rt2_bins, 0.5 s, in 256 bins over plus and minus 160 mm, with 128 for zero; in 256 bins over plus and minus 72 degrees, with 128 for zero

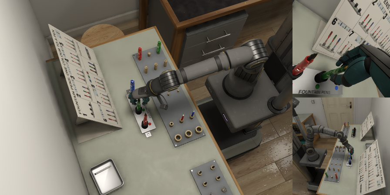R 561 -20 962, -2 0 -100, 88 -48 -1, 21, tips 13 23 105, 18 56 106, 3 56 105. Base. Camera 776 476 2148, -19 -39 -90, -92 38 3

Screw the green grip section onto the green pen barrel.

0 127 127 128 128 128 214 189 128 128 128 128 128 128 128 128 128 128 128 128
